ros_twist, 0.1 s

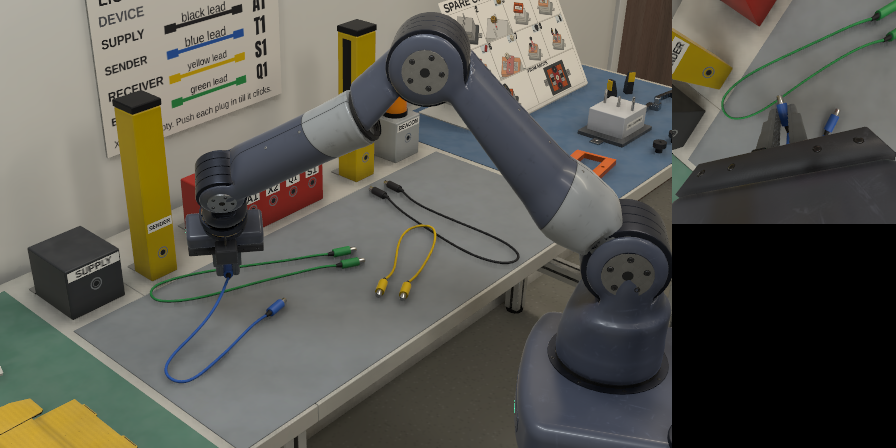R 642 -51 869, 17 -42 -89, -92 -38 0, 14. Base. Camera 147 1142 1660, 23 -84 -49, -97 -25 -1

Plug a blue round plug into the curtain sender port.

twist: {linear: {x: 0.046, y: 0.000, z: 0.003}, angular: {x: 0.00, y: 0.01, z: 0.65}}
gripper: {position: 0.000}
cmd_vel: {linear: {x: 0.000, y: 0.000}, angular: {z: 0.00}}
